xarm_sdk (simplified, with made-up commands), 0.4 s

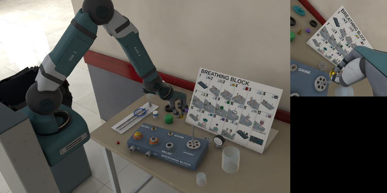R 533 -194 216, -2 -16 -99, 98 -20 1, 1, tips 15 34 124, 16 57 125, 7 45 65. Base. Camera -282 -839 996, 58 61 -54, 66 -74 -12
arm.set_servo_cartesian([533.1, -194.1, 216.2, 179.6, 9.1, 78.7])
arm.set_gripper_position(12)
arm.move_thumb(15.3, 34.3, 124.3)
arm.move_index(16.0, 56.6, 125.2)
arm.move_middle(6.8, 44.6, 64.8)
base.move(0.0, 0.0, 0.0)

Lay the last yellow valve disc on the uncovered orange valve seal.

arm.set_servo_cartesian([500.4, -143.0, 194.1, 180.0, 8.9, 82.5])
arm.set_gripper_position(0)
arm.move_thumb(16.3, 38.3, 123.3)
arm.move_index(16.0, 54.6, 124.2)
arm.move_middle(6.8, 43.6, 66.8)
